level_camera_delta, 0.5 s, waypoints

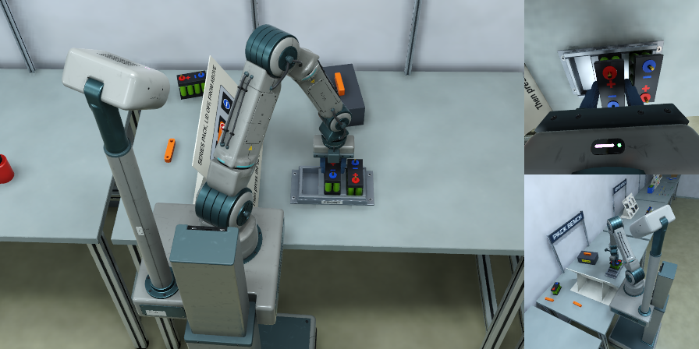R 118 1570 1248, 0 100 0, 100 0 -7, 44. Base. Camera 1660, -4 79 62, 100 5 0

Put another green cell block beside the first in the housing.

R500510501500500500486 B500500500
